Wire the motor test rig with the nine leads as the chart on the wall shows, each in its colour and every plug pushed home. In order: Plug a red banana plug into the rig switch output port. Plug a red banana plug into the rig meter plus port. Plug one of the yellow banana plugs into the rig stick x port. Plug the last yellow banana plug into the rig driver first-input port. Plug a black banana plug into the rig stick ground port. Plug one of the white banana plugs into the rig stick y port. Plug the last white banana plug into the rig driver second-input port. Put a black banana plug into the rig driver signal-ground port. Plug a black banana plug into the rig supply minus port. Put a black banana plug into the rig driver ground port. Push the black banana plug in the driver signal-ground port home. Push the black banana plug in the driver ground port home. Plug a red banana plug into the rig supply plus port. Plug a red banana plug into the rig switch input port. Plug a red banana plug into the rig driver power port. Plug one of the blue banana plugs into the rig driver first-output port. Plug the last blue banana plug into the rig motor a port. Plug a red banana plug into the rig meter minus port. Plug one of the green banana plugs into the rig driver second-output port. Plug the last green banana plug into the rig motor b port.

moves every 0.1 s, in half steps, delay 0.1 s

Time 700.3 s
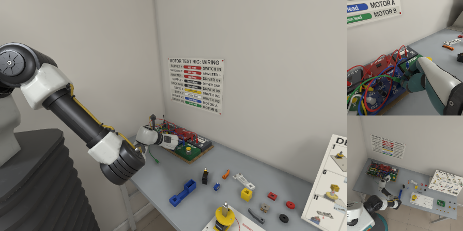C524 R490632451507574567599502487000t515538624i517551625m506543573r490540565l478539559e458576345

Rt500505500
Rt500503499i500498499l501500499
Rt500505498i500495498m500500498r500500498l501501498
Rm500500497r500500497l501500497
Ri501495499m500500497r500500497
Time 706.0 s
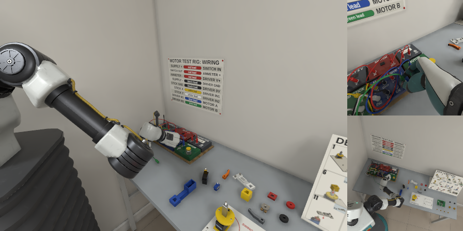C524 R489629452496572569599513493001t515535625i516557626m507545563r490543556l478542551e464570344

R498500501
R498500501
R498502501500500500500
hold
hold
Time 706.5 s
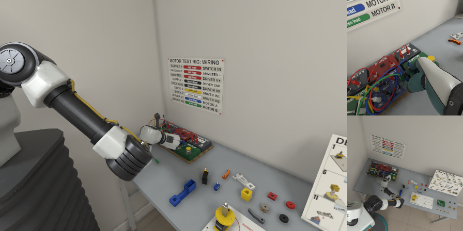C524 R490630452496568573599515492001t515535625i516557626m507545563r490543556l478542551e464570343

hold
R498500501t502517494i503482493m500500501r500500501l500500501
R498502501t503526489i504474488
R498504501t504529487i505471485
R498506501r500501499
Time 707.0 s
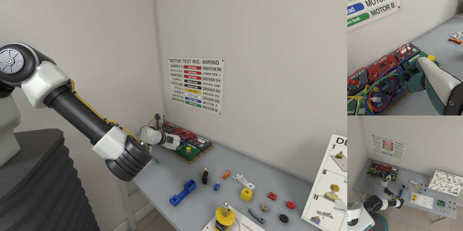C524 R490631452496568574599515492000t515536624i518556626m507545564r490542557l478542551e463571343

R498508501m500500499
R497510500l501500499
R497512500
R497512500
R497514500
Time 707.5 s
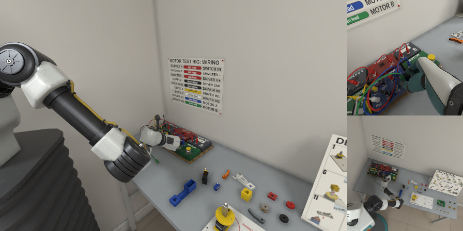C524 R490632452496567574599514492000t515536624i516556626m507545563r490543556l478542551e462572343

R497516500
hold
hold
hold
hold
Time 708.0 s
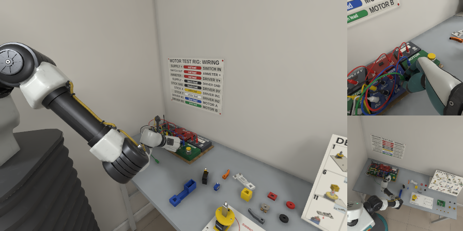C524 R490633452496567574599514492000t516536624i516556626m507545563r490543556l478542551e461573344

R497500500t501522491i504478490
R497494500t500508498i501492498
Rt500499500i499501500
R499490498t501497500i499503500
R496476488498500494500t501495499i500504499
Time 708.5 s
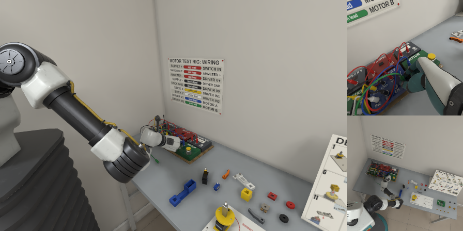C524 R490633452496568573599515492002t515534625i516558626m507545563r490543556l478542551e462572343

R492460476492498486500t500488499i499513499m500499505r500498503l500498504
R489458471483494480500i499511500m500499504l500499503
R487464475475492476500t499494500m500499508r500498507l501498505
R484474482469490475500r500500504l500499503
R483480487468488476500m499501504r500500503
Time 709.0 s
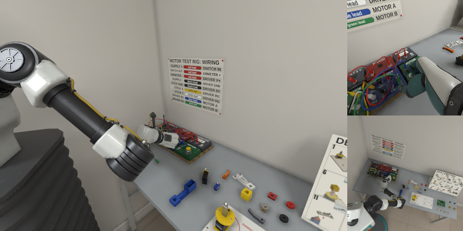C524 R488626447502575567600503494019t515523624i515570626m507544568r490541560l478540554e466568340

R482484489467488479500m499500502r500500502l500500502
R481488487466488480500m500500502r500500502
R479490488466488480500i500499500m500500502r500500502l501500502
R477492489465488483500m500500502r500500502
R476494491464488484500l500500502
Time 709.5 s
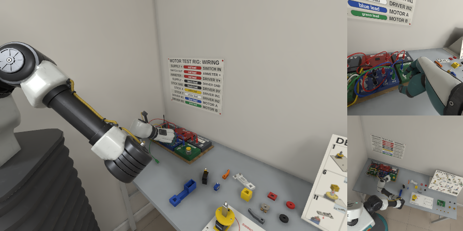C524 R485624442511589544599485506019t515523624i515570626m506543573r490541564l478539558e463570341

R477496489462488486500r500499501l500500501
R477498489463488487500
R476498491465486489500
R476500491465486489500
R476500491462486488500
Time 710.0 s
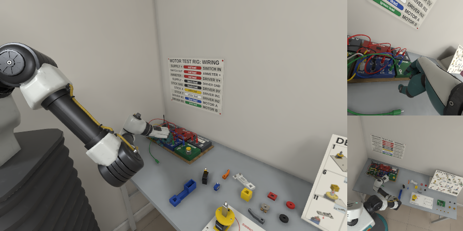C524 R480623438518597517595478522018t515523624i515570626m506543574r490540566l478539559e456577344

R477502492461488491500
R477502492462486493500
R477502492462486493500
R477504489461486494500
R476506491461488494500
